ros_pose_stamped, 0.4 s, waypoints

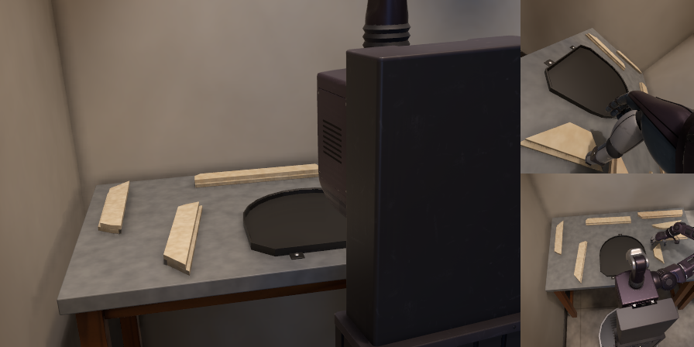R 411 -282 106, 0 0 -100, 35 93 0, 69, tips 13 -2 105, 18 80 106, 3 80 105, -10 81 102, -24 81 89. Base. Camera -690 406 527, 91 -26 -32, -29 -96 -5
pose: {position: {x: 0.4110, y: -0.2822, z: 0.1063}, orientation: {x: -0.180, y: -0.984, z: 0.001, w: 0.000}}
gripper: {position: 0.0690}
thumb: {thumb_x: 0.0126, thumb_y: -0.0015, thumb_z: 0.1049}
index: {index_x: 0.0176, index_y: 0.0799, index_z: 0.1055}
middle: {middle_x: 0.0034, middle_y: 0.0802, middle_z: 0.1052}
ring: {ring_x: -0.0105, ring_y: 0.0809, ring_z: 0.1022}
little: {little_x: -0.0237, little_y: 0.0811, little_z: 0.0893}
base: {forward: 0.0000, left: 0.0000, turn_left: 0.000}

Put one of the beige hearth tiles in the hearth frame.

pose: {position: {x: 0.3960, y: -0.2871, z: 0.0743}, orientation: {x: -0.071, y: -0.997, z: -0.002, w: 0.000}}
gripper: {position: 0.0694}
thumb: {thumb_x: 0.0127, thumb_y: -0.0018, thumb_z: 0.1049}
index: {index_x: 0.0176, index_y: 0.0803, index_z: 0.1054}
middle: {middle_x: 0.0034, middle_y: 0.0792, middle_z: 0.1052}
ring: {ring_x: -0.0105, ring_y: 0.0807, ring_z: 0.1022}
little: {little_x: -0.0237, little_y: 0.0819, little_z: 0.0887}
